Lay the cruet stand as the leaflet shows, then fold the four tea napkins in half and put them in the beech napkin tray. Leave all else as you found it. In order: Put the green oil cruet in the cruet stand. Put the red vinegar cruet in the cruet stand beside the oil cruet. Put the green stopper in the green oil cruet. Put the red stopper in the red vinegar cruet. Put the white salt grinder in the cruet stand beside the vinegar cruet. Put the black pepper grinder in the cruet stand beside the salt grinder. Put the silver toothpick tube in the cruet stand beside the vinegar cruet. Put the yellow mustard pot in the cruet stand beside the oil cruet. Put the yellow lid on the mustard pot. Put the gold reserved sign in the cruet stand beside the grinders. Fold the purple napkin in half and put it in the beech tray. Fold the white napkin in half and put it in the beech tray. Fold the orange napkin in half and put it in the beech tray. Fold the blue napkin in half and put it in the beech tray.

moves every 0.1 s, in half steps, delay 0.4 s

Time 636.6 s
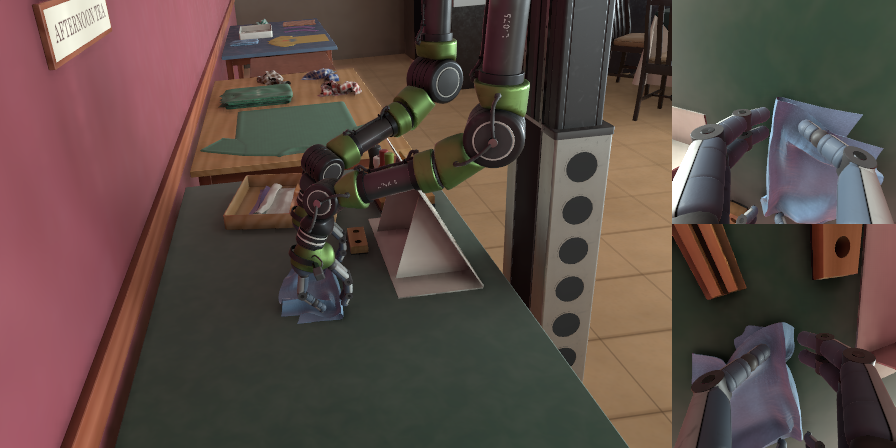C525 R485675581529596503596471500032t500475645i512524647m488524647e555583619 L486676534528596503405528490032t500525646i512476646m488476647e564583511

R486472498497496510500t500494500i500505500m500506500 L487472500500500508500t500505500i500495500m500495500
R476478497497494512500t500499500i500501500m500501500 L480478498499500512500t500501500i500498500m500499500
R464482496498492514500t500494500i500506500m500506500 L469482499498500514500t500506500i500494500m500494500
R454488493498492514500t500499500i500502500m500501500 L459484498498500514500t500502500i500498500m500498500
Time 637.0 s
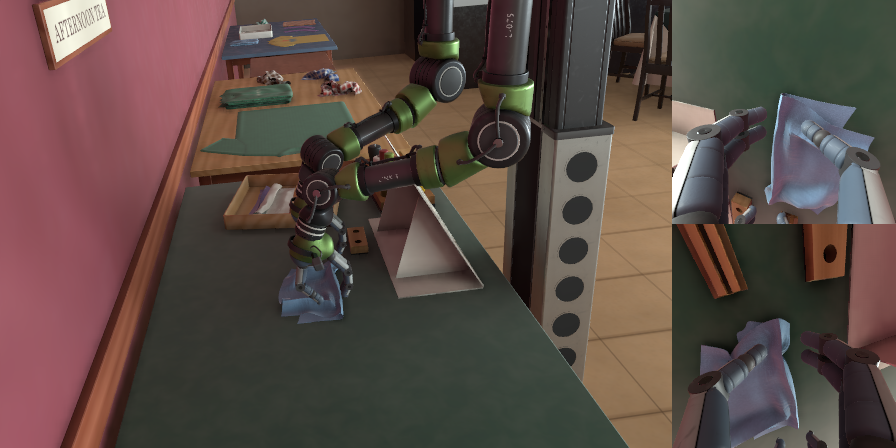C525 R485669581527596503596473501040t500471646i512528647m488528647e557583621 L486669534527596503404527490040t500529646i512472646m488472647e566583510

R445490490498494514500t500493500i500507500m500507500 L450488500498500514500t500506500i500494500m500493500
R436494490497494512500t500499500i500502500m500501500 L444492498499500512500t500501500i500498500m500498500
R432498490497494512500t500495500i500506500m500506500 L442496498499500512500t500505500i500495500m500495500
R430500490497494512500 L440498497499500510500
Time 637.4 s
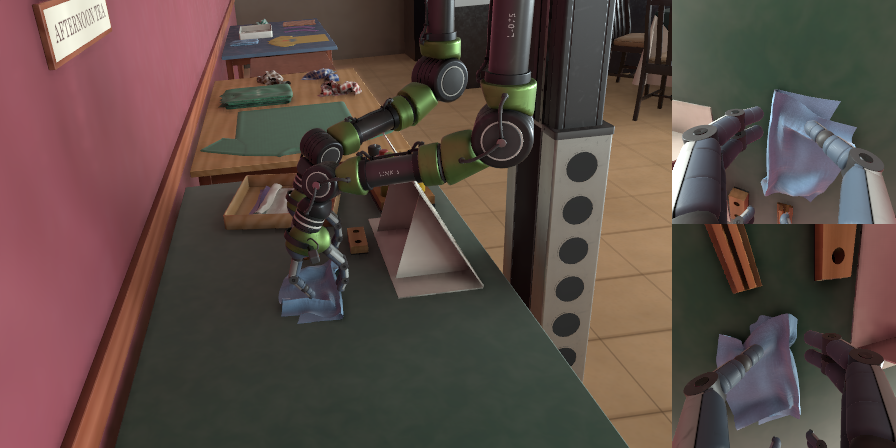C525 R480666581522598503597478504047t500467646i512531647m488531647e558583621 L482667533522598502403522490047t500533646i512468646m488468647e567583510

R434502489499494510500 L444498498499500510500
R438502490499496510500 L448500499500500508500
R456502493t500499500 L463500499
R474500496 L477500500499500504500
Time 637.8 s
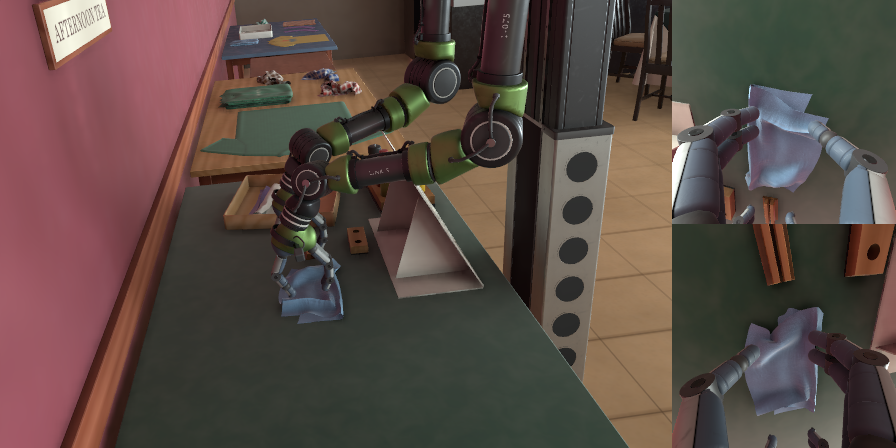C525 R469665579515599501599485508057t500463646i512537647m488536647e551583618 L472666533514599501402515490057t500538646i512464646m488464647e561583512

hold
L500498500
hold
hold
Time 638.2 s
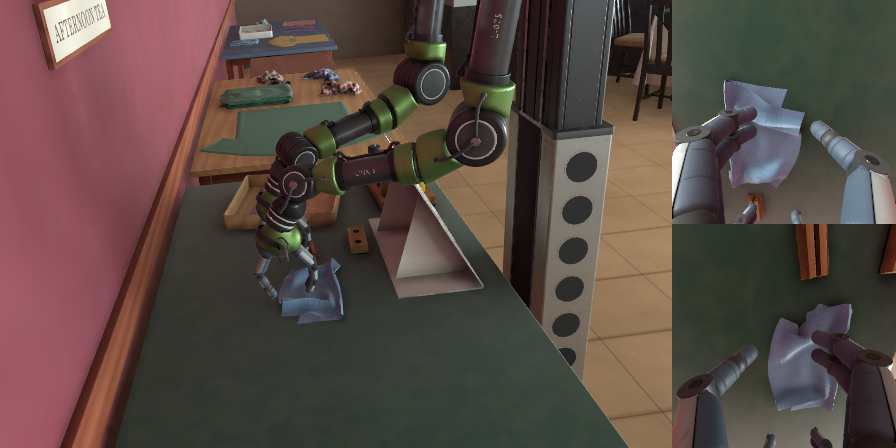C525 R461666577511599501599489510060t500461646i512538647m488538647e546582615 L465666533511599501401511490059t500539646i512463646m488462647e557582513

R513506504501500498500 L506506502
R523512507499500496500 L511514505501500496500
R539524509500500492500 L519526508502500494500
R550530508501500490500 L524534509501500490500
